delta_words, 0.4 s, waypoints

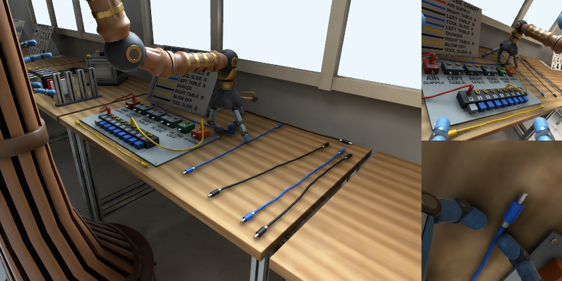R 62 501 1122, 0 100 0, -86 0 -50, 26, tips 0 -22 163, 146 0 158, 0 23 162, -146 0 158. L -663 261 1173, 98 -1 19, 5 -95 -32, 195, tips 0 110 179, 110 0 179, 0 -109 179, -109 0 179. Camera 505, 0 44 90, 100 0 0

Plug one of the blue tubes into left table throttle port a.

R left 2 away 1 tipaway 0 open 1t500500500i500500500m500500500r500500500 L right 0t500501500i500500500m500500500r499500500
